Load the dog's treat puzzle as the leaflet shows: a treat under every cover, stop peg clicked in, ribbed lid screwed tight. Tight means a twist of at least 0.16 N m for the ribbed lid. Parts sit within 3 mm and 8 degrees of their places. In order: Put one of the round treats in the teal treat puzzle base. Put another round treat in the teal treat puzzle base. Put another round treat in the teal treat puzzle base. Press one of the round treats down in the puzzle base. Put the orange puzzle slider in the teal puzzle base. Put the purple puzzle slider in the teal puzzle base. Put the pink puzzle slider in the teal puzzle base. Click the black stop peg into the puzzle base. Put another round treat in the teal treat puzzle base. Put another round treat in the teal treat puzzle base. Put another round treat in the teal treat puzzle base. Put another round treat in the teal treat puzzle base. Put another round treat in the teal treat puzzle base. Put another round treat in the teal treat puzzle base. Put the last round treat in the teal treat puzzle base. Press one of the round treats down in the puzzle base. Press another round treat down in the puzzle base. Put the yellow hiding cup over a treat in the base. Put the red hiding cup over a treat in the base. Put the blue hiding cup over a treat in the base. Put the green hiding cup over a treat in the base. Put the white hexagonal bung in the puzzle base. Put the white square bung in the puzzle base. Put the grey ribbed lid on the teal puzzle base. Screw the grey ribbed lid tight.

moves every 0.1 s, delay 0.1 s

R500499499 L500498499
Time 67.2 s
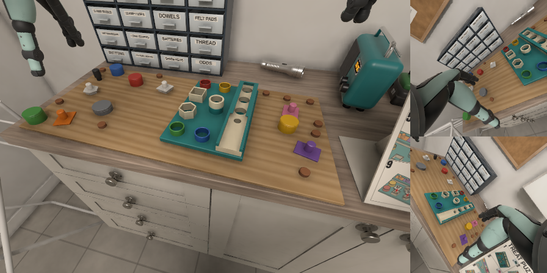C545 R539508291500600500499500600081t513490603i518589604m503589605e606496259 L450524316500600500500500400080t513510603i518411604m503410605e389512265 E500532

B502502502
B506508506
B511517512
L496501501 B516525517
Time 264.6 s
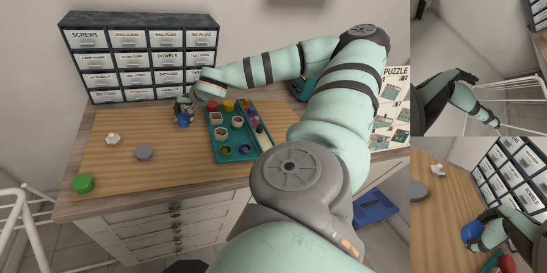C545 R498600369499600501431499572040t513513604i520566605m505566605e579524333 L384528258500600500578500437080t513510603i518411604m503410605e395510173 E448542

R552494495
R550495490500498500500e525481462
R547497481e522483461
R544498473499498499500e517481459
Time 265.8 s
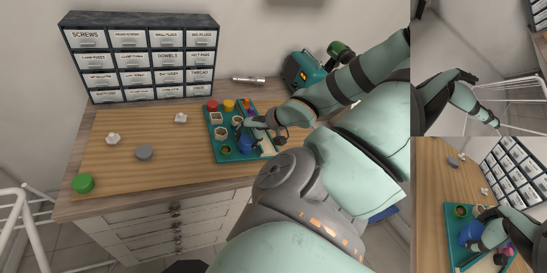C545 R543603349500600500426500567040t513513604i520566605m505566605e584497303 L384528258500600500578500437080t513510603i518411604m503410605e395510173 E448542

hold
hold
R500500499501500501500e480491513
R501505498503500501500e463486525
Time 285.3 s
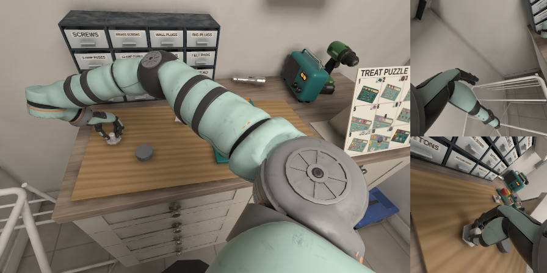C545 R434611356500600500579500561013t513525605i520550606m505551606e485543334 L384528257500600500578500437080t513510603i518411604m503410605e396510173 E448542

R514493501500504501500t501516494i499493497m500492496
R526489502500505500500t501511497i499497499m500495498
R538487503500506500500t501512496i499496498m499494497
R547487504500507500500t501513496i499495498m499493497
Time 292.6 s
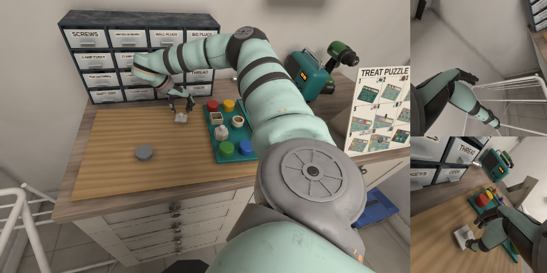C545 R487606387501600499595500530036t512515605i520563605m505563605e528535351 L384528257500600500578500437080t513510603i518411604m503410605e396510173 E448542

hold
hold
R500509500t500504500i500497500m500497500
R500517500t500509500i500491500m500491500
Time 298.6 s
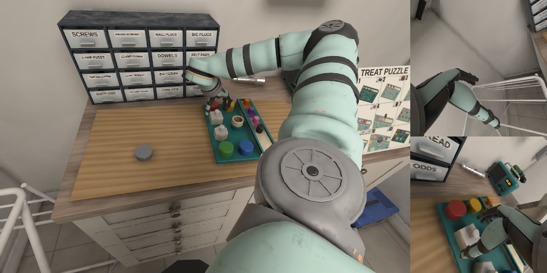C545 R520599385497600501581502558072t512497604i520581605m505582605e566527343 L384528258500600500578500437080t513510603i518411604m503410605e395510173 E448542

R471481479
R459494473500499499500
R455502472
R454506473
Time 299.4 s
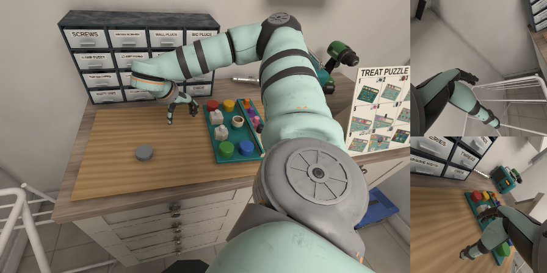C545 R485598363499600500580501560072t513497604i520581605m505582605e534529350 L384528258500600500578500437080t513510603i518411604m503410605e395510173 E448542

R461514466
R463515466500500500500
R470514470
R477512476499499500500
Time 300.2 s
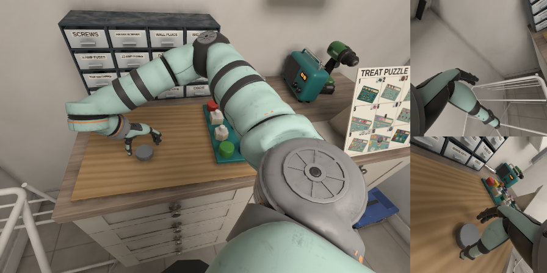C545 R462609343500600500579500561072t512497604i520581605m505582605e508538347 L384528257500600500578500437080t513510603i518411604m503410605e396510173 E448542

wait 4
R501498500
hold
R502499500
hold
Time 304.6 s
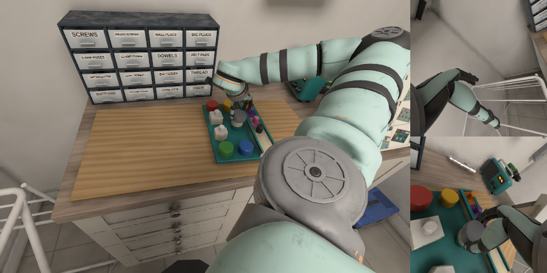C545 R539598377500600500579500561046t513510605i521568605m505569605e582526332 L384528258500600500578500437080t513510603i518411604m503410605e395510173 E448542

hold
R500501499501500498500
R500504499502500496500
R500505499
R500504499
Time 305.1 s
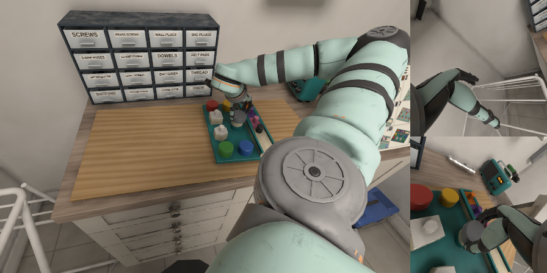C545 R539600377503600501579497561046t513510605i521568605m505569605e580526333 L384528258500600500578500437080t513510603i518411604m503410605e395510173 E448542

R500502499
R500500499500501500500
R500500499500509500500
R501500499500520500500
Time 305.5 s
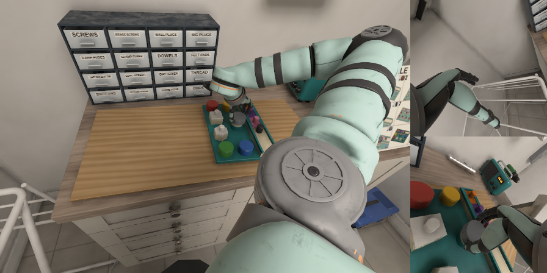C545 R539601378503600501581497559046t513510605i521568605m505570605e579526335 L384528258500600500578500437080t513510603i518411604m503410605e395510173 E448542

R501500499500534500500
R501500499500545500500
R501500499500549499500
R501500499500551499500
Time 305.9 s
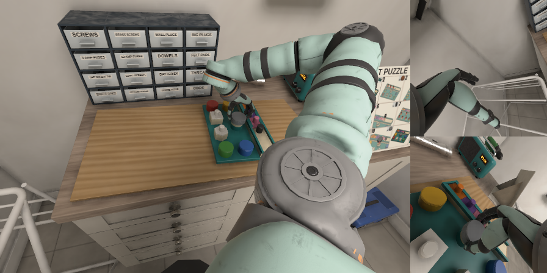C545 R539601378503600499600497507046t513510605i521568605m505570605e570528341 L384528258500600500578500437080t513510603i518411604m503410605e395510173 E448542

R501500499500551500500
R501500499500550500500
R500500498500550500500
R500500498500550500500e494504504
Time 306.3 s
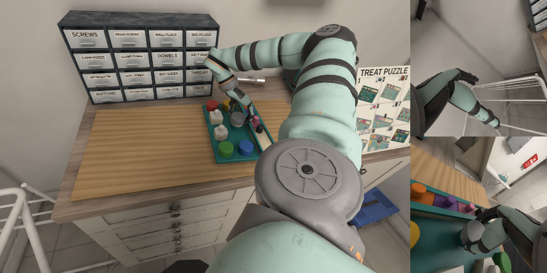C545 R539601378501600497576497436046t513510605i521568605m505570605e565530344 L384528258499600500578500437080t513510603i518411604m503410605e395510173 E448542

R500500498500550500500
R500500498500550500500
R500500499500551500500
R500500499500551500500
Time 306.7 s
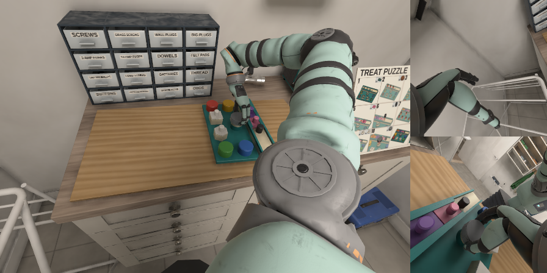C545 R539602377499600497510497401046t514510605i521568605m505570605e568531343 L384528258500600500578500437080t513510603i518411604m503410605e395510173 E448542

R500500498500550501500
R499500498500550501500i497490499
R499500499500550501500
R499499499500547501500
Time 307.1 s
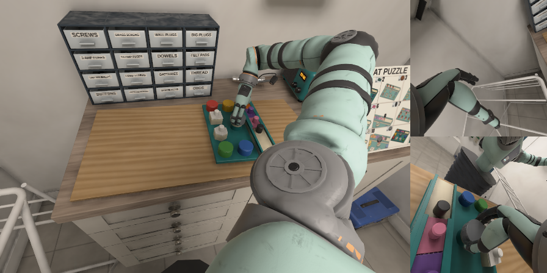C545 R539602377498600498438497421046t514510605i521568605m505570605e577528336 L384528258500600500578500437080t513510603i518411604m503410605e395510173 E448542

R499499499500530501500t498516497
hold
hold
R499499500500500500500
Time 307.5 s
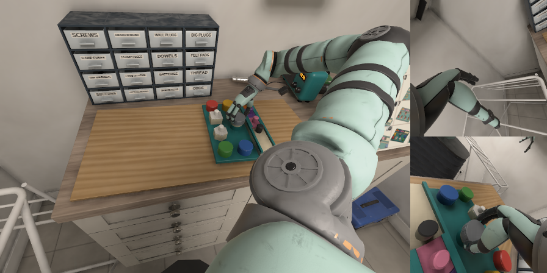C545 R539602377497600499415497448046t514510604i520568605m505569605e581525332 L384528258500600500578500437080t513510603i518411604m503410605e395510174 E448542

hold
R500499500
R500498499500500500500
Rt498517498i499491499
hold
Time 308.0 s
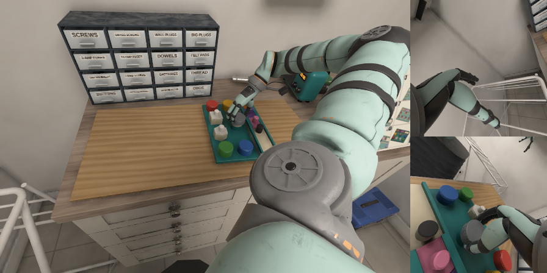C545 R539602377497600499414497449046t514510604i520568605m505569605e582525332 L384528258500600500578500437080t513510603i518411604m503410605e395510173 E448542

hold
R500498499
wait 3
Rt497516498
Rt499508500i499496500m501496500
Rt501500500i500501500m500500501
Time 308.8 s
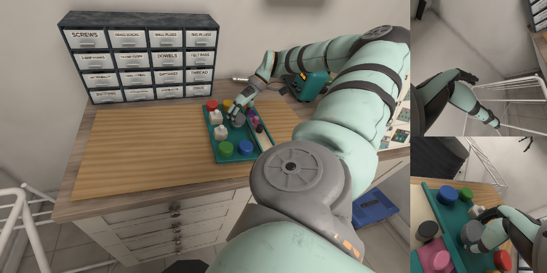C545 R539602377497600499414497449047t513509604i520568605m505569605e582525332 L384528258500600500578500437080t513510603i518411604m503410605e395510173 E448542

Rt500499500m500501500
Rt500499500i500502500m500502500
Rt500498500i500502500m500502499
Rt500497500i500503500m500503500
Rt499492500i500509500m500508500
Ri500508500m500506500
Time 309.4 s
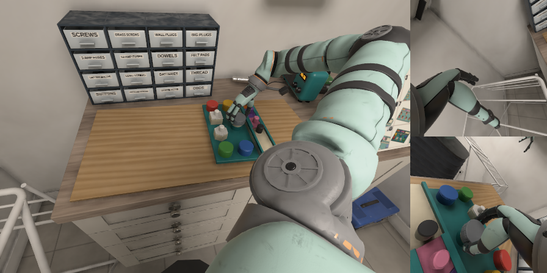C545 R539602377497600499414497448056t514505605i521573605m505574606e582525332 L384528258500600500578500437080t513510603i518411604m503410605e395510173 E448542

hold
Rt500498500i499501500
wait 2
R500499499501494500500
R500499500501485500500
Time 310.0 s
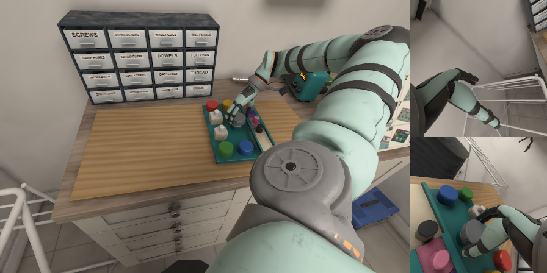C545 R539602377497600499415497447066t513500605i520579605m505578605e581526332 L384528258500600500578500437080t513510603i518411604m503410605e395510173 E448542

R500499500501472500500
R500499499501459500500
R499498499501452499500
R499498500502450499500
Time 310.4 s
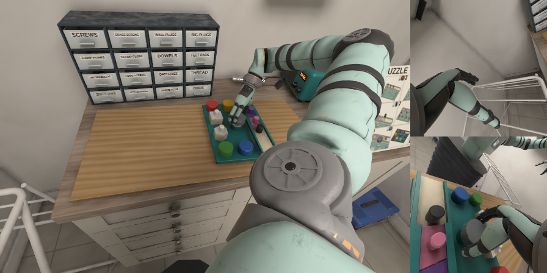C545 R539602377497600499451498413066t513500605i520578605m505578605e574530339 L384528258500600500578500437080t513510603i518411604m503410605e395510173 E448542

R499498499502450499500
R500498498501450499500
R500498499501450499500
R500498499501450499500
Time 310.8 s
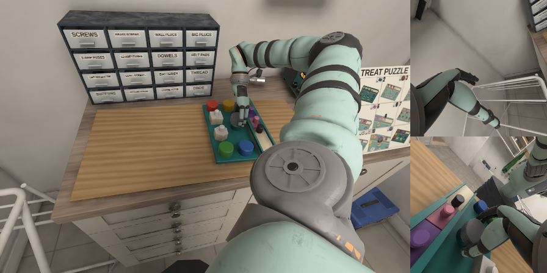C545 R539602377497600499525500403066t513500605i520578605m505578605e568532343 L384528258500600500578500437080t513510603i518411604m503410605e395510173 E448542

R500498499501449499500e495495501
R499498499501449499500
R499498498501450499500
R500498498501451499500
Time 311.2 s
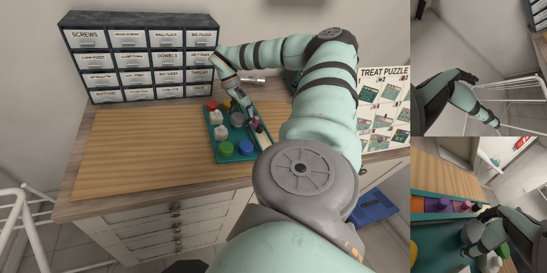C545 R539602377499600499586501449066t513500605i520578605m505578605e568529342 L384528258500600500578500437080t513510603i518411604m503410605e395510173 E448542

R500498498501451499500
R500498499501451499500
R500498499500451500500
R500498498500451500500
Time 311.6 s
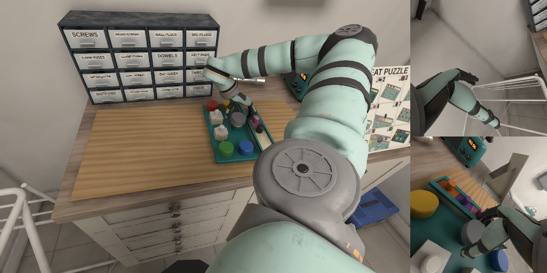C545 R539602378500600500597500523066t513500605i520578605m505578605e576527337 L384528258500600500578500437080t513510603i518411604m503410605e395510173 E448542

R500498498500464500500
R500498498500485500500
hold
hold
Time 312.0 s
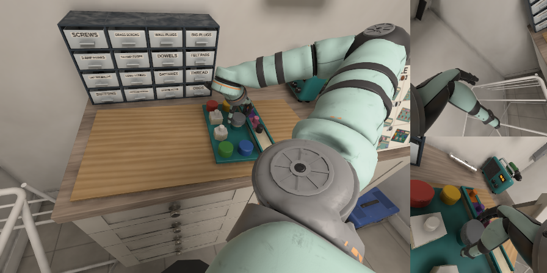C545 R539602377501600500579500562066t513500605i520578605m505578605e580525333 L384528258500600500578500437080t513510603i518411604m503410605e395510173 E448542

hold
hold
Rt500506500i500494500m500494500
Rt500512500i500488500m500488500
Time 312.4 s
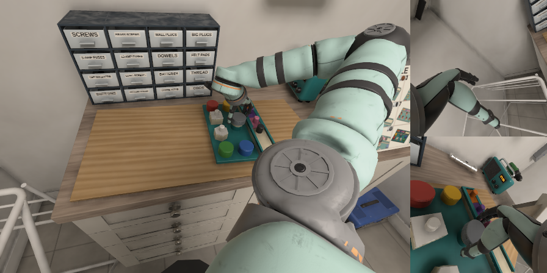C545 R539602377500600500579500561066t513500605i520578605m505578605e580525333 L384528258500600500578500437080t513510603i518411604m503410605e395510173 E448542

hold
Rt500502500i500499500m500499500
Rt500506500i500499500m500498499
Rt500512499i500496500m500495499
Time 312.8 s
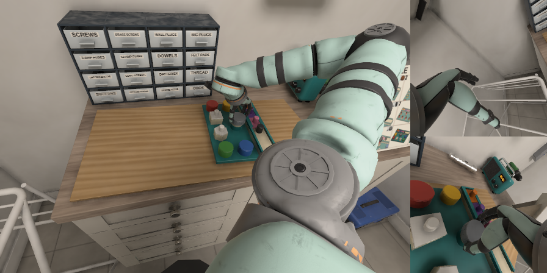C545 R539602377500600500579500561049t513509605i520570605m505570605e580525333 L384528258500600500578500437080t513510603i518411604m503410605e395510173 E448542

Rt501515499i500493500m500493499
Rt501516498i500491499m500490498
Rt501516498i499491499m500489498
Ri499491499
R500498499500506501500
R500498499500515501500
R500498499500528500500
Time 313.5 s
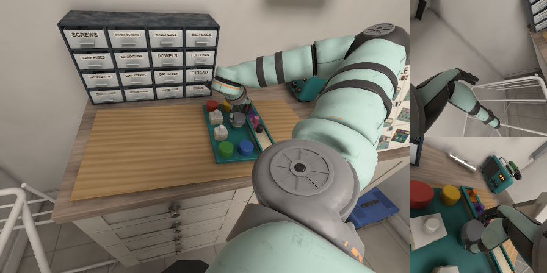C545 R539602377499600500583501555046t513510605i520568605m505569605e579526334 L384528258500600500578500437080t513510603i518411604m503410605e395510173 E448542

R500499499500541499500
R500499499500548499500
R501499499501550500500e478504514
R500499498501550500500
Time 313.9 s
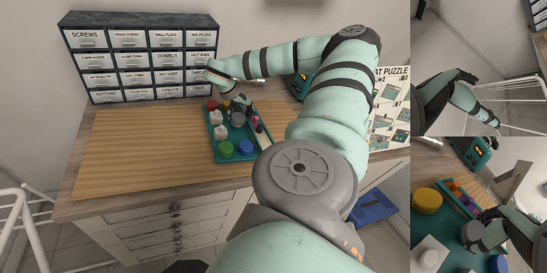C545 R539602377500600500600500495046t513510605i520568605m505569605e570528341 L384528258500600500578500437080t513510603i518411604m503410605e395510173 E448542

R500498498500550500500
R500499498500550500500
R500499499500549500500
R500498499500549500500
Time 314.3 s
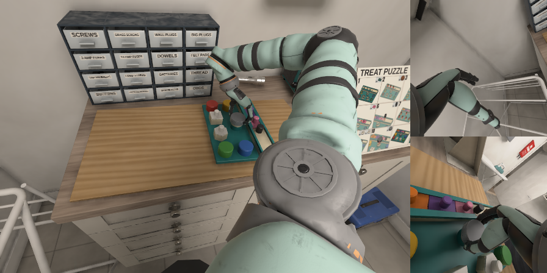C545 R539602377500600500568500427046t513510605i520568605m505569605e566531344 L384528258499600500578500437080t513510603i518411604m503410605e395510173 E448542

R500499498500550500500
R500499499501550500500
R500498499501549500500
R500499499500549501500
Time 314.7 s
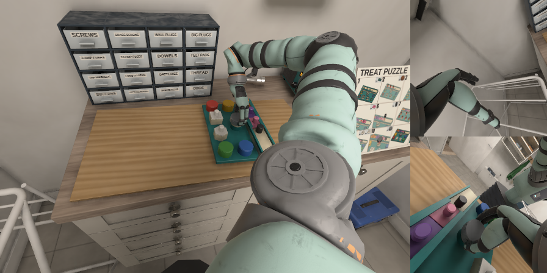C545 R539602377501600500498500400046t514510605i520569605m505569605e570532342 L384528258500600500578500437080t513510603i518411604m503410605e395510173 E448542

R499499499500550501500
R499498499501550500500
R500498499501549500500
R500498499500536501500
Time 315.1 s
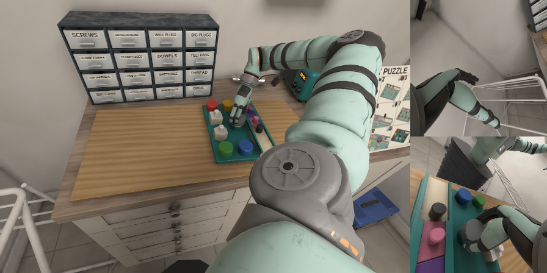C545 R539602377501600500429500430046t515510605i521569605m505569605e579527334 L384528258500600500578500437080t513510603i518411604m503410605e395510173 E448542

R500498499500516501500
Rt498517497
hold
R500498499500500500500
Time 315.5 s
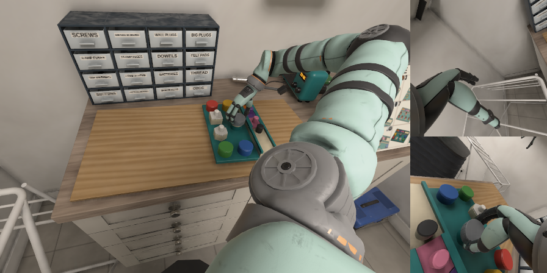C545 R539602377500600499414500449046t515510605i521569605m505569605e581525332 L384528258500600500578500437080t513510603i518411604m503410605e395510174 E448542

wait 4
Rt498509499i499495499m500495499
Rt500501500i500499500m500499500
Rt500499500i500501500m500501500
Rt500499500i500502500m500501500
Rt500498500i500502500m500502500
Rt500498500i500503500m500503500
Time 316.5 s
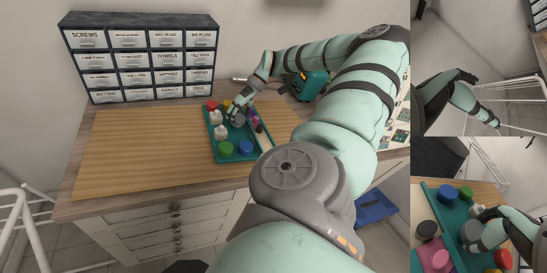C545 R539602377500600499414499449051t515508605i521571605m505571605e581525332 L384528258500600500578500437080t513510603i518411604m503410605e395510173 E448542

Rt499492500i500507500m500508500
Rt498492500i499507500
Rt498494500m500505500
hold
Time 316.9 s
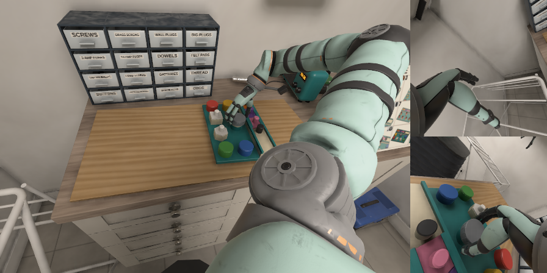C545 R539602377500600499414500449066t513500605i520578605m505579605e581525332 L384528258500600500578500437080t513510603i518411604m503410605e395510173 E448542

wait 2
R500499499501495500500
R500499499501486500500
R500498499500474500500
R500498499500461500500
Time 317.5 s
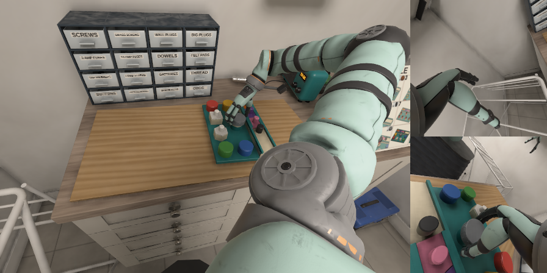C545 R539602377500600500423500436066t513500605i520578605m505579605e578527335 L384528258500600500578500437080t513510603i518411604m503410605e395510173 E448542

R500498499500453500500
R500498499500451499500
R500498499500450499500
R500498499500450499500
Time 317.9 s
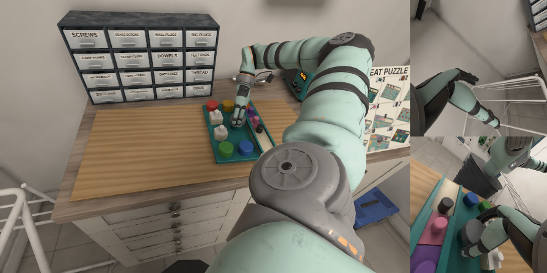C545 R539602377500600500483500401066t513500605i520578605m505579605e570533342 L384528258500600500578500437080t513510603i518411604m503410605e395510173 E448542

R500498498500450499500
R500498498500450500500
R499499499500450500500
R499499499501450499500
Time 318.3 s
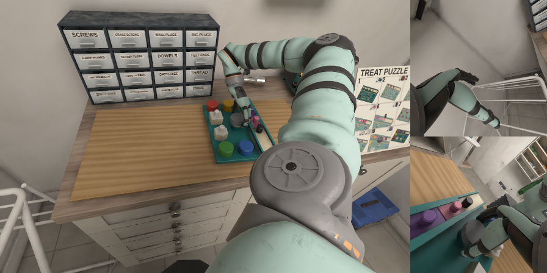C545 R539602377499600499557500418066t513500605i520578605m505579605e567532343 L384528258500600500578500437080t513510603i518411604m503410605e395510173 E448542

R500498499501450499500
R500498498500450500500
R500498498500450500500
R500498498500451500500
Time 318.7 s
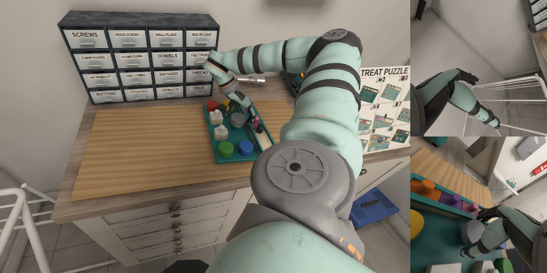C545 R539603377500600500598500481066t513500605i520578605m505579605e571529340 L384528258500600500578500437080t513510603i518411604m503410605e395510173 E448542

R500498499500451500500
R500498499500451500500
R500498498500461500500
R500498498500481500500
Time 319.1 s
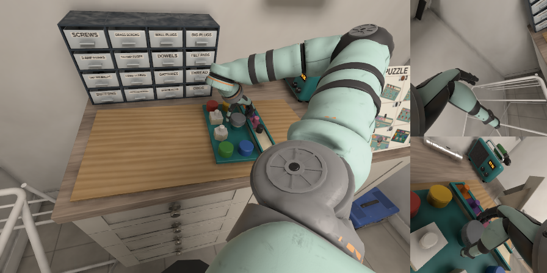C545 R539602377501600500585500553066t513500605i520578605m505579605e579525334 L384528258500600500578500437080t513510603i518411604m503410605e395510173 E448542

hold
hold
hold
hold
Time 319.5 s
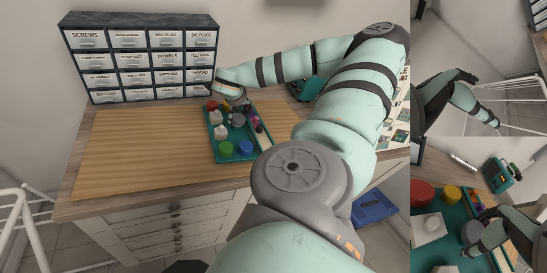C545 R539602377501600500579500561066t513500605i520578605m505579605e580525333 L384528258500600500578500437080t513510603i518411604m503410605e395510173 E448542

Rt500504500i500495500m500495500
Rt500510500i500489500m500489500
Rt500511500i500488500m500488500
Rt500501500i500499500m500499500
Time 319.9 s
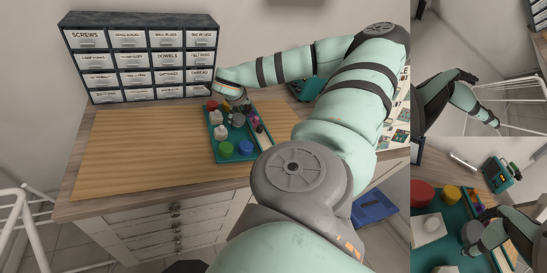C545 R539602377500600500579500561054t513505605i520571605m505572605e580525333 L384528258500600500578500437080t513510603i518411604m503410605e395510173 E448542

Rt500505500i500499500m500498499
Rt500512499i500496500m500495499
Rt501517498i499492499m500492498
hold
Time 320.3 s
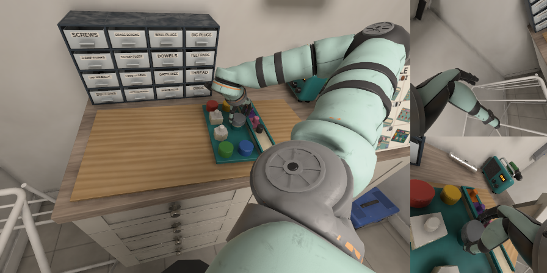C545 R539602377500600500579500561047t513510605i520569605m505570605e580525333 L384528258500600500578500437080t513510603i518411604m503410605e395510173 E448542

Rt500516498i499490499m500490498
Rt500516498
R501498499501504501500
R500498499501513501500t500517498
R500498499500525500500
R501499499500538500500
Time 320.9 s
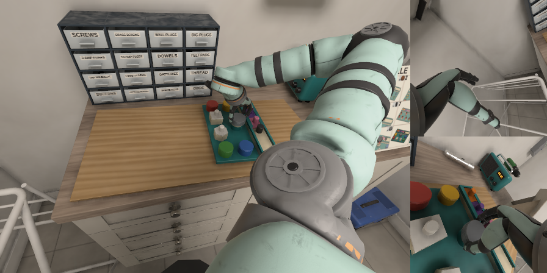C545 R539602378500600500587500549047t512509605i520568605m505569605e577526336 L384528258500600500578500437080t513510603i518411604m503410605e395510173 E448542

R500499499500547500500
R500499498500550500500
R500498498500550500500
R500498498500549500500
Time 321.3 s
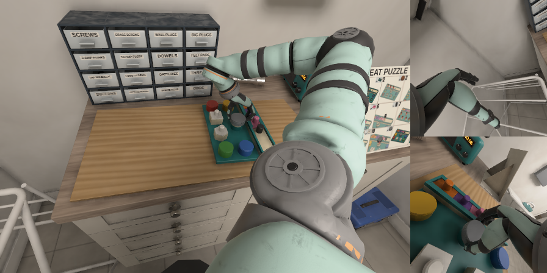C545 R539603377500600500598500479047t512509605i520568605m505569605e570531342 L384528258500600500578500437080t513510603i518411604m503410605e395510173 E448542

R500499498500549500500
R500499498500550500500
R499499498500549500500t502517498i499492499
R499498499500549500500
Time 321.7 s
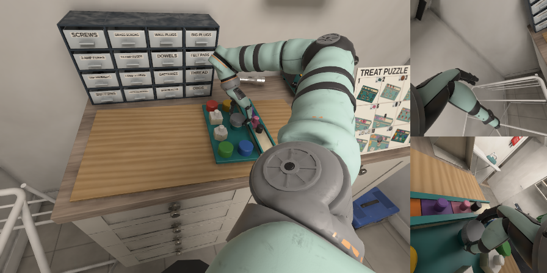C545 R539603377500600500556500417047t513509605i520568605m506569605e568534344 L384528258499600500578500437080t513510603i518411604m503410605e395510173 E448542

R500498499500549500500
R500499499501549500500
R500499499501550500500
R500499499501549500500
